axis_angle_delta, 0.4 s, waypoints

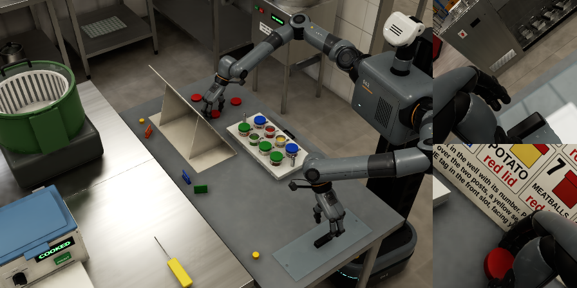R 586 -470 16, 0 0 -100, 96 26 0, 44, tips 17 16 124, 26 76 125, 6 76 125, -13 40 60. L 549 308 85, 1 0 -100, 14 -99 0, 50, tips 16 -13 123, 27 -80 125, 6 -80 125, -13 -40 66. Base. Camera 1240 1019 1349, -29 -67 -68, -90 43 -3

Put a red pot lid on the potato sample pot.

right position: 0.1 0.0 4.7; gripper: 2.9; thumb: 0.1 0.9 -0.1; index: 0.0 -0.5 -0.1; middle: 0.0 -0.4 -0.1; ring: 0.0 0.1 -0.2
left position: 0.0 0.0 0.0; gripper: 5.0; thumb: 0.0 0.0 0.0; index: 0.0 0.0 0.0; middle: 0.0 0.0 0.0; ring: 0.0 0.0 -0.1
base: 0.0 0.0 0.0
